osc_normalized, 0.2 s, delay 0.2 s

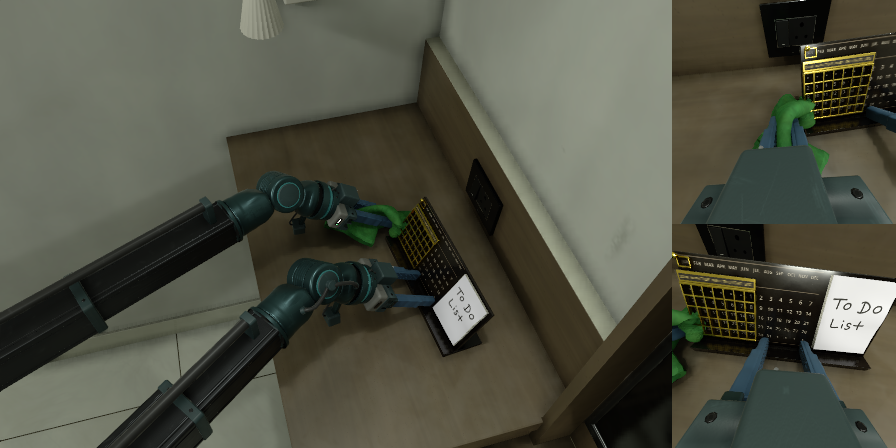R 848 -397 812, 64 -50 -58, -62 -78 0, 45. L 955 -276 818, 58 -59 -56, -71 -70 1, 16. Camera 310 -543 1706, 52 31 -80, 50 -86 0

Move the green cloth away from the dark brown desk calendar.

[0.001, 0.001, -0.002, 0.000, 0.000, 0.001, -0.11, 0.035, 0.033, 0.002, 0.000, 0.000, 0.001, 0.78]
